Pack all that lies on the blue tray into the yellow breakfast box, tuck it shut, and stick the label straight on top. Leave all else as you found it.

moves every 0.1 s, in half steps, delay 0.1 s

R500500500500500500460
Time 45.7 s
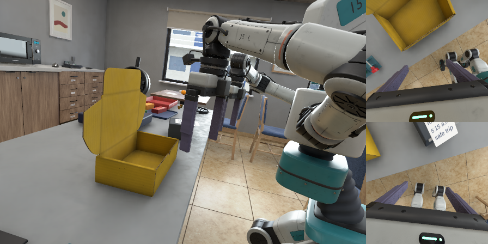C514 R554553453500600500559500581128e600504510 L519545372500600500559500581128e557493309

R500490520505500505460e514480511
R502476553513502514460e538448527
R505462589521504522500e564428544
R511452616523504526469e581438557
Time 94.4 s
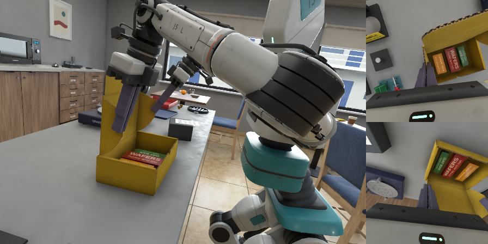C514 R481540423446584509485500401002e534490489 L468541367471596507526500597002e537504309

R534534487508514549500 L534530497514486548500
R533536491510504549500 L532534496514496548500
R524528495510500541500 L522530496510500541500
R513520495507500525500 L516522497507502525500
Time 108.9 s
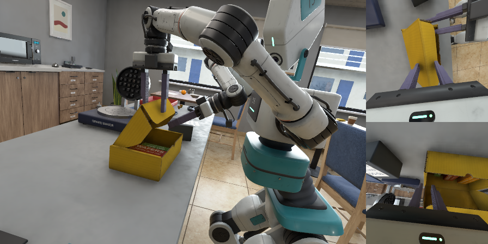C514 R498554438422559523471500404028e536485491 L483535408509600498597491477050e519483349

R523494565511518496500e525456505 L502512500502498508500
R523486583516520497500e536444507 L514522497506498521500
R523476585513518495500e537450523 L522532496508500531500
R521462577507512496500e539458543 L524534495509500533500
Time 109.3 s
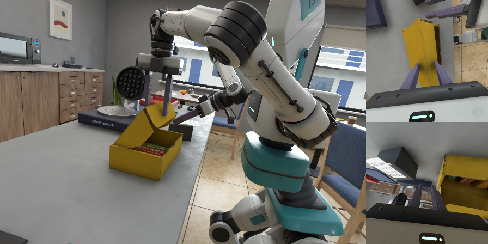C514 R503551454428558538459509409028e543475494 L486539407494600501597506477050e523483340

R519456564504508499500e546454548 L522536496509500533500
R514458548502504500500e547458540 L519536494509500535500
R508470529e531476531 L517536493509500535500
R502486512e513492514 L517538495509500533500
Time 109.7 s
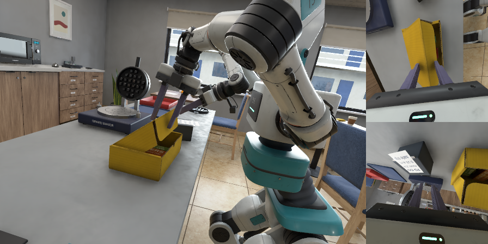C514 R506542465429558541457511411028e552467503 L490546406468594508592533478050e529484328

L515538495508500531500
L513536495506500529500
R500500500 L511528496e504502491
L507516496498500490500e499496504
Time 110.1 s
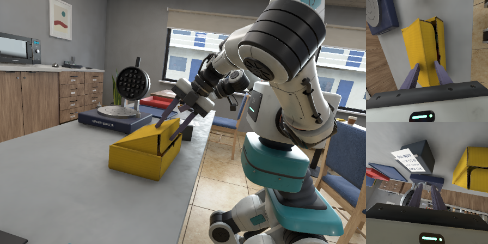C514 R506542465430558541456511411028e552467504 L494553405449585512583552480050e532487323

L507510496494500471514
L511512496491500463500
L513516495491500463500
L515516493491500463500
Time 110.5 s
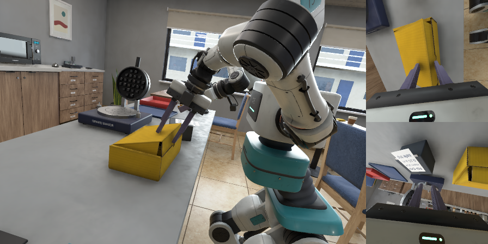C514 R506542466430558542456511411028e552467503 L496555404470595507593531478050e529487326

R502504508489498496500 L513516491491500467500
R506508521467496488500 L505518493495500476500
R509514535450494483500e553536655 L501520494
R508516541442492483500e577560670 L498520492498500502500
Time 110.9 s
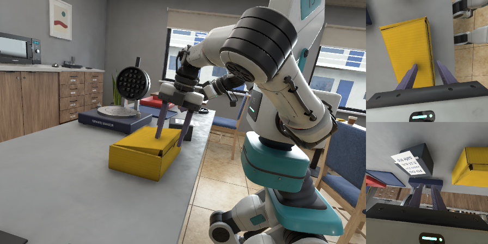C514 R507544470434570526459495409028e558471523 L497559403487599504596514477064e526489328

R508516541440494483500e590586668 L499518494502500510483
R511516543438494484500e609602648 L497516496502500510500
R511516543436496486500e623616625 L496514499502500508500
R512514542434498487500e630628599 L494512501501500506500
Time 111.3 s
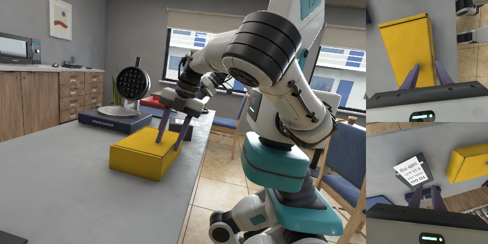C514 R509547479442581487460458418028e580492556 L497562402480598505595521477048e527490326

R521514545433498489500e640632568 L492510502
R528510548431498489500 L490508502
R543510551429500492500
R560512553427500492500
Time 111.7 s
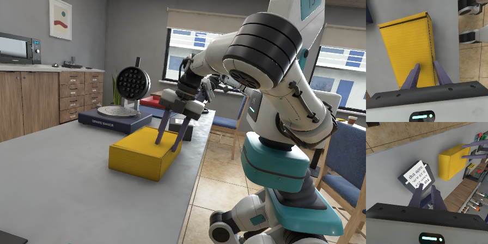C514 R516550489449567446456426449028e612520565 L496563402478597506595522477048e527490326

R572512553429500494500 L498500500
R572510547438500496500e621578452 L502486500e507486503
R563508532451500498500e587562454 L504464501
R541508512465500499500e549540468 L504440501
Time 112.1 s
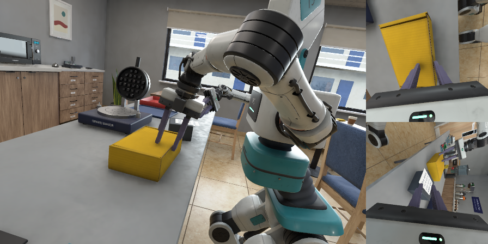C514 R530552499450536422454412489028e639537556 L496559402478597506595522477047e529488326

R520510500479498498500 L502440500
R507504496492498500500 L500466500
hold
hold
